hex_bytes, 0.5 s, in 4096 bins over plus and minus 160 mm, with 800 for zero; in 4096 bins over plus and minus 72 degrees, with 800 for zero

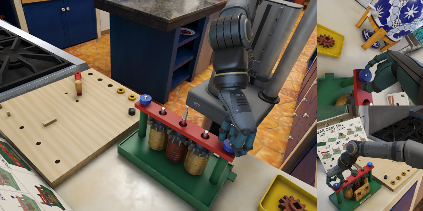R 183 311 296, 0 100 0, 23 0 -97, 19, tips 6 16 105, 20 59 105, 5 38 59. Base. Camera 471, 7 61 79, 99 -11 0

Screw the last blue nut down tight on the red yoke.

800800800800800800FFF86B8BA7F37BD73D7D5800800800800800800
